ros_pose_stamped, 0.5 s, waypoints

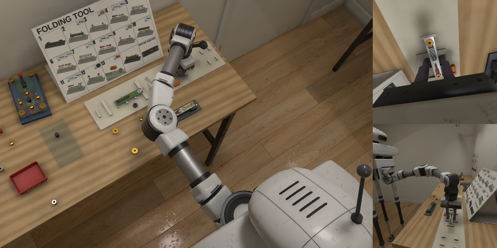R 854 -199 871, 0 0 -100, -100 -4 0, 29. Base. Camera 193 325 2143, 32 -30 -90, -52 -85 10
pose: {position: {x: 0.8536, y: -0.1994, z: 0.8715}, orientation: {x: -0.721, y: 0.692, z: 0.000, w: 0.001}}
gripper: {position: 0.0290}
base: {forward: 0.0000, left: 0.0000, turn_left: 0.000}

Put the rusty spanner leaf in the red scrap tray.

pose: {position: {x: 0.8333, y: -0.1834, z: 0.9055}, orientation: {x: -0.721, y: 0.692, z: 0.000, w: 0.001}}
gripper: {position: 0.0190}
base: {forward: 0.0000, left: 0.0001, turn_left: 0.000}
